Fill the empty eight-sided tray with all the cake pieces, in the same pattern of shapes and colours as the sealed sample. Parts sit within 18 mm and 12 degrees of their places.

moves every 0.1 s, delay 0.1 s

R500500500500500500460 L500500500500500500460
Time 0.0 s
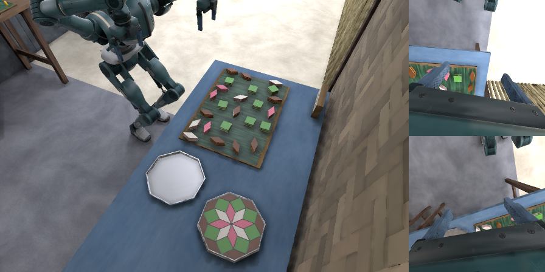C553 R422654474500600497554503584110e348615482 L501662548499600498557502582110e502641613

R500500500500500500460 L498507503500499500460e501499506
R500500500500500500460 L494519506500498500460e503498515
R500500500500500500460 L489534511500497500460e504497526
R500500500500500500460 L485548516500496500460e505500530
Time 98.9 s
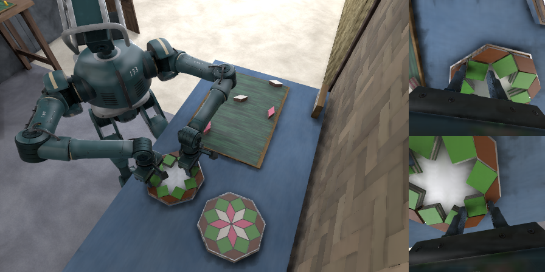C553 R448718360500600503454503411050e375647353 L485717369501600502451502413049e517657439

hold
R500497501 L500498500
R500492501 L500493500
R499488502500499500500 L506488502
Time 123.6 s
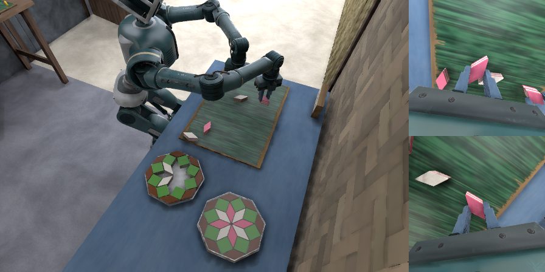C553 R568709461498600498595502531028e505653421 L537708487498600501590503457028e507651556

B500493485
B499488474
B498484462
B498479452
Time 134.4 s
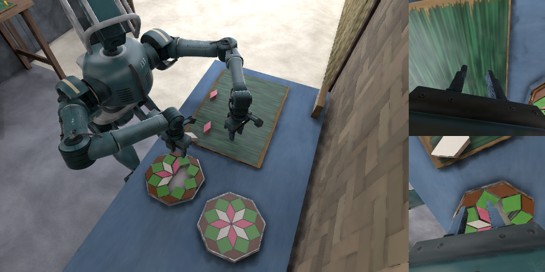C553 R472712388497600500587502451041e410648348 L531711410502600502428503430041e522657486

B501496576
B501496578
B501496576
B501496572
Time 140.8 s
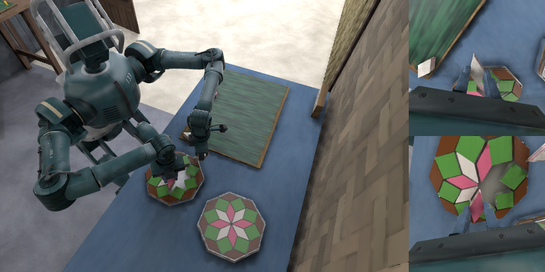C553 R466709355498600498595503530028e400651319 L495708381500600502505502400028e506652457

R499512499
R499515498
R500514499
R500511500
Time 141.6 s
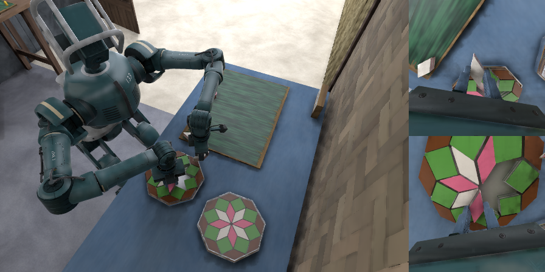C553 R466717355498600498595503530028e401655318 L495708381500600502505502400028e506652456

hold
hold
hold
R500500500500500500515
R500500500500500500513
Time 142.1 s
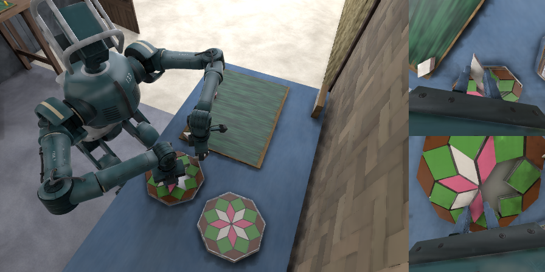C553 R466718355498600498595503530028e401655318 L495708381500600502505502400028e506652456

hold
hold
R500497500
R500492500
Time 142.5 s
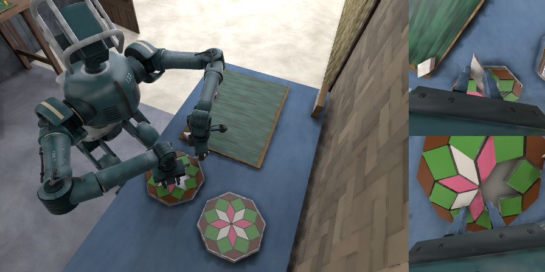C553 R466718355498600498595503530041e401655318 L495708381500600502505502400028e506652456

R488488498 L490501495500496500500
R467487495500499500500 L473502486500490500500
R451490492 L458504479500486500500
R445493491500499500500 L454507477500485500500
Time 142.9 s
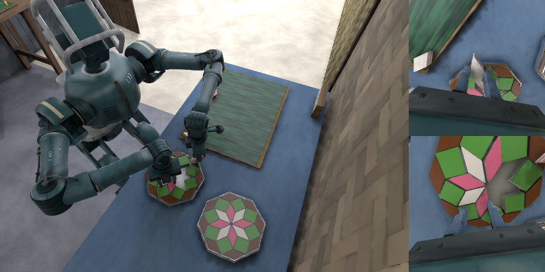C553 R460714354498600497595503531041e395653316 L490709378500600502511502401028e505651453

R457496494 L464508482500488500500
R478499497500499501500 L482505491
hold
hold
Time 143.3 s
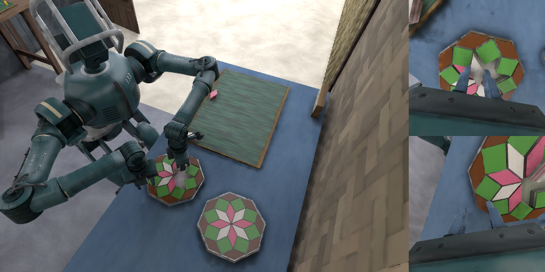C553 R443712351499600497595502532041e379654312 L476711371500600503527503404028e500651443

R500500500
L500500500500500500500
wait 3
L501501501
L501502500500499500500
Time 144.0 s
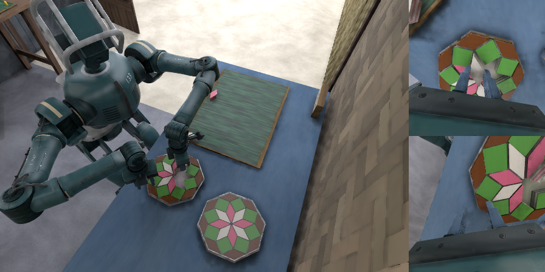C553 R443712351498600497595503532041e379654312 L476711371499600502527502404028e500651443

L501506500
L500510500
L500511500
L500509499
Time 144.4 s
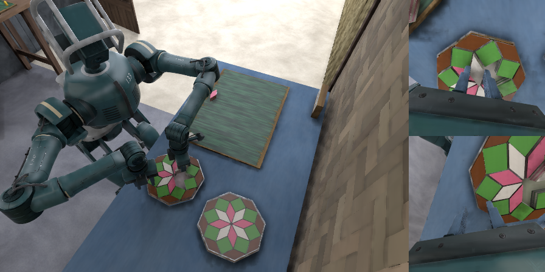C553 R443712351498600497595503532041e379654312 L476714371499600502528502404028e501653443

L500507499
L500505500
hold
L500501501
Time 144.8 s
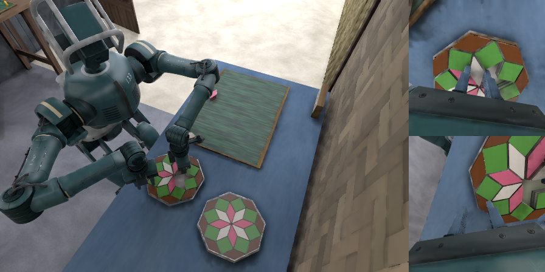C553 R443712351498600497595503532041e379654312 L477717371499600502528502404028e501654443

hold
L500500500
L500500500500500500515
L500500500500500500513
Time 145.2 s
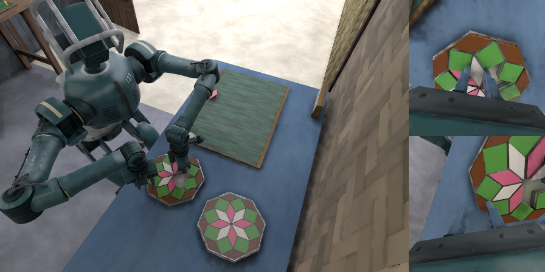C553 R443712351498600497595503532041e379654312 L477717371499600502528502404028e501654443

hold
hold
L500499500
L500495500
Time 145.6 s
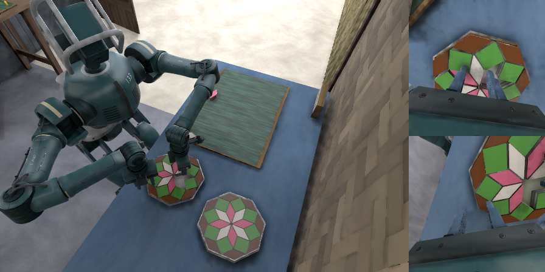C553 R443712351498600497595503532041e379654312 L477717371499600502528502404041e501654443

L501490501
R502500504 L506488509
R505500508e508495502 L512489519500501501500
R509500514 L521492531
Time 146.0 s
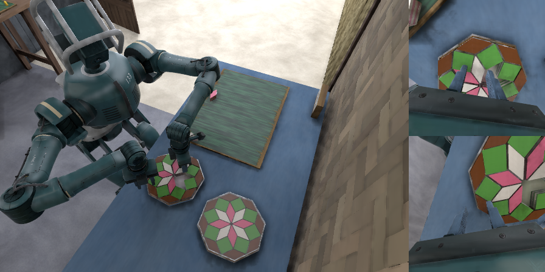C553 R443712352498600498595503532041e380654312 L478713374499600502528502404041e501653445

R511500517 L527496539500501500500
R512500520 L531499545500501500500
R512500520 L531500547
R512500521 L531500548500501500500
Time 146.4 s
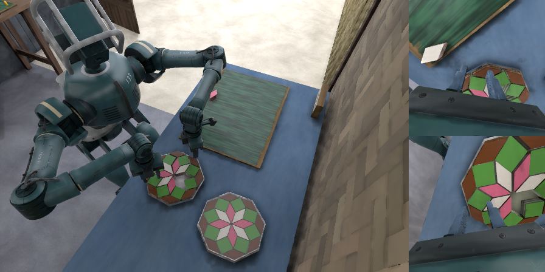C553 R448712359498600497595503532041e387652314 L489712390499600502527502404041e508652462

R512500521 L530500547
R512500520 L530500546501501500500e502501550
R512501519 L529500544501501500500e499502547
R510501515 L524500536501501500500e497502538
